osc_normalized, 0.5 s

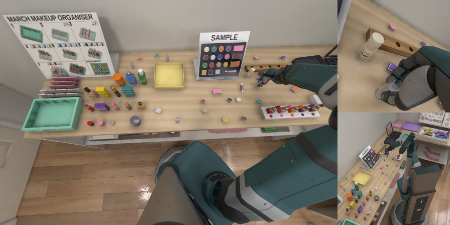R 624 206 40, 0 0 -100, 95 32 0, 14, tips 15 34 124, 21 63 125, 4 63 125. Base. Head 52 69. Camera -25 217 606, 23 28 -93, 78 -62 0

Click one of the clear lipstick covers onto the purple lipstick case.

[-0.002, -0.002, 0.042, 0.000, 0.000, 0.000, 0.99, 0.000, 0.015, -0.006, 0.004, -0.006, -0.004, -0.002, -0.006, -0.005, 0.000, 0.000, 0.000, 0.000, 0.000]
